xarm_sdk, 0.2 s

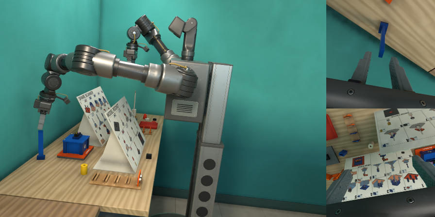R 353 -157 414, 0 0 -100, 0 100 0, 110. L 680 212 164, 19 8 -98, -39 92 0, 34. Base. Camera 120 1257 546, 2 -97 -23, -99 -4 10
right.set_servo_cartesian([353.0, -157.4, 413.7, 179.9, 0.1, -180.0])
right.set_gripper_position(850)
left.set_servo_cartesian([679.9, 211.8, 164.5, -179.8, 12.1, -157.1])
left.set_gripper_position(263)
base.move(0.0, 0.0, 0.0)

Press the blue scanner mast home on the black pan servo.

right.set_servo_cartesian([353.4, -157.4, 413.5, 179.9, 0.1, -180.0])
left.set_servo_cartesian([681.1, 212.8, 159.3, -179.8, 12.1, -157.1])
